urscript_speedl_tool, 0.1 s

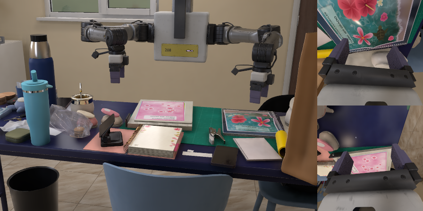R -174 334 1431, 0 100 0, 8 0 100, 94. L 395 369 1272, 0 100 0, 52 0 85, 94. Camera 1244, 0 31 95, 100 -1 0

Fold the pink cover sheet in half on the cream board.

speedl(in_tool([-0.099, -0.050, 0.030, 0.00, 0.00, 0.00]), a=5) # right
rq_move(0) # right
speedl(in_tool([0.164, -0.112, -0.049, 0.01, 0.00, 1.71]), a=5) # left
rq_move(1) # left
